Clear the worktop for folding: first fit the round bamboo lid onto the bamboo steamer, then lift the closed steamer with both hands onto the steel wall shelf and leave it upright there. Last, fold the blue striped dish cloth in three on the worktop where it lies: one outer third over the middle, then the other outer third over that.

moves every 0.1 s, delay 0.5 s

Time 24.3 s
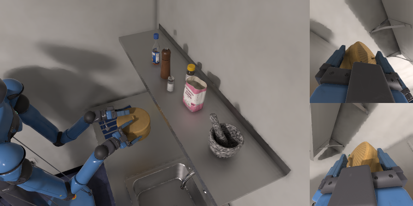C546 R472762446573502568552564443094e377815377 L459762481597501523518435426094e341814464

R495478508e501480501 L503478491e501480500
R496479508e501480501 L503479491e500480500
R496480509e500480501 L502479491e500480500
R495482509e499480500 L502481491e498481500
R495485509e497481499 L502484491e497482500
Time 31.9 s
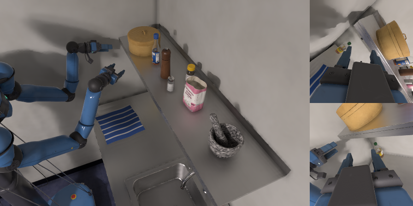C546 R445709513534526590585533458052e396756422 L424709566582533547556438445053e355761515

R483545486488486496500 L479545488499489513497
R482544486488486496500 L478544488498489513500
R481542485489486495500 L477543488498490513500
R481542484488486495500 L475542488498490512500
R480542483488486496497 L473542488498489511500
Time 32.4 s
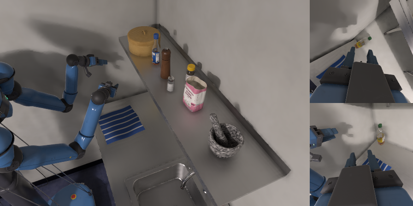C546 R435734505512543589596518478038e393767412 L412734560560553560580453462039e351773501

R478540483488487496497 L472541488498489511500
R478539482488487495497 L472540488497490512500
R478539482488486495500 L471539488497490512500
R477539482488486495500 L470539487498489511500
R481533484490488496500 L474533489498491510500
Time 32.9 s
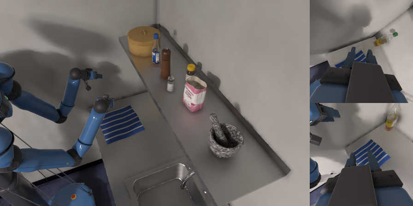C546 R425759497494562578600507502038e389774405 L399759553533566568594473481036e343783487

R486525488492491497500 L481525492498493508500
R491515493495495498500 L488515495499496505500
R497506497
hold
hold
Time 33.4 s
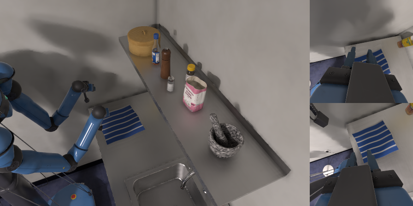C546 R414779488484577562597501525035e382779400 L385779547506573568600492499036e331790475

hold
hold
R499500500
R499503500 L500503500
R500508500e500508500 L500508500e500508500
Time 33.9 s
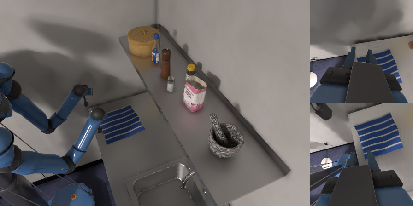C546 R410786484481582554594500533035e380781399 L379786544496574567600500506036e327791472

R500513500e501515501 L500513500e501515501
R500517500e501519501 L500517500e501519501
R500521500e500520499 L500521500e499520499
R500526500e498522498 L500526500e497521498
R500523499e499521499 L500524500e498521499
R500521499e500521499 L499521500e499520500
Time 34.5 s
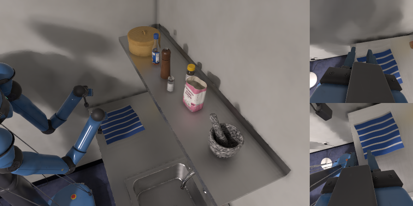C546 R410789484481582554594500533035e380783399 L379789544496574567600500506036e327793472

R500519500e500520500 L499518499e501520500
R500519500e500520501 L500519499e501520500
R500520500e500520500 L500520500e501520500
R500521500e500520500 L500521500e500520500
R500519500e500520500 L500519500e501520501
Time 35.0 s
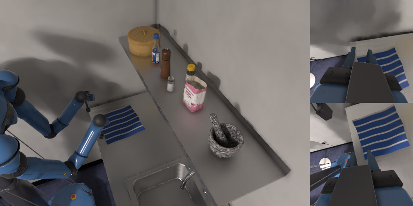C546 R410802484481582554594500533035e379794398 L379802544496574567600500506036e326804472

R499519500e500520500 L500519500e501520501
R499519500e500520500 L500519500e500520500
R500520500e500520500 L500520500e500520500
R500520500e500520500 L500520500e500520500
R500520500e500520500 L499520500e500520500
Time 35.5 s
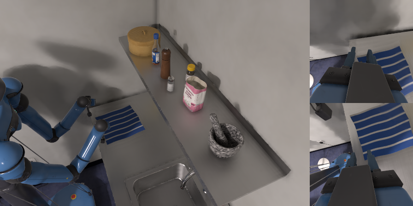C546 R410813484481582554594500533035e379805398 L379813544496574567600500506036e326815471

R500520499e500520500 L499520500e500520500
R500519499e500520500 L500519500e501520500
R500518500e500520501 L500519499e501520501
R500518500e501520501 L500518499e501520501
R500516500e501519502 L500516500e503520502
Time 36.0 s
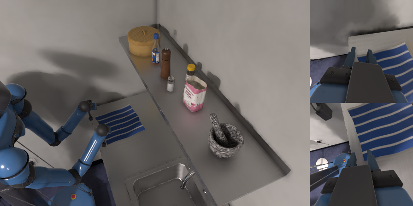C546 R410823484481582554594500533035e379817398 L379823544496574567600500506036e326827472

R500511500e502515502 L500511500e504516502
R500506500e501508501 L500505500e502508501
hold
hold
hold
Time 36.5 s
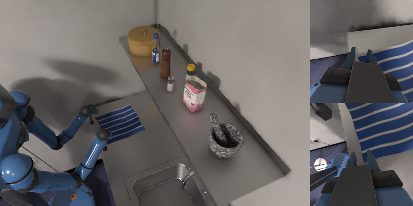C546 R410835484481582554594500533035e379828398 L379835544496574567600500506036e326838472

hold
hold
R499509500 L499510500
R498519500 L498520499
R498524500 L498524499
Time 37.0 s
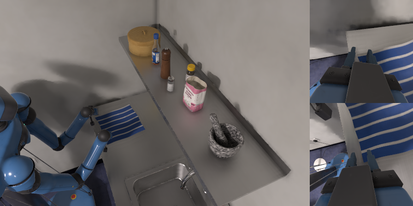C546 R410837484481582554594500533035e380832399 L379837544496574567600500506036e327842472

R499525500 L498524498
R500518500 L499519499499499500500
R500511500 L500511500
L500505500
R500504500 L500504500500501500500
hold
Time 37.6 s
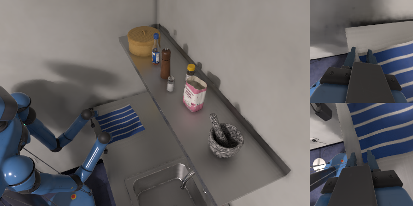C546 R409844484481582554594500533035e378834396 L379844544496574567600500506036e323843470

hold
R500504500499500501492 L500504500499500501491
R502503501 L502504500
R504503502499500501483 L504503500499500501482
R505503502 L505503501
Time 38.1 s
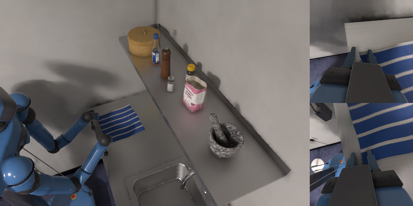C546 R409849484482582555594499533035e376835395 L378849544496574567600499506036e320844468

R504503502500500501489 L505503501499500501483
R505503502 L504503501
R504503501499500500495 L504503501499500501495
R505503501499500500495 L505503501
R505503502 L505503501
hold
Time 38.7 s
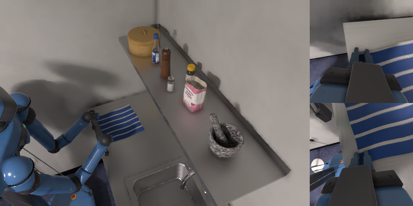C546 R410849485481582554594500533018e377835395 L380849544497574567600499506018e321844468

L502504501
hold
hold
R504497502 L504498502
R508490504 L508491504
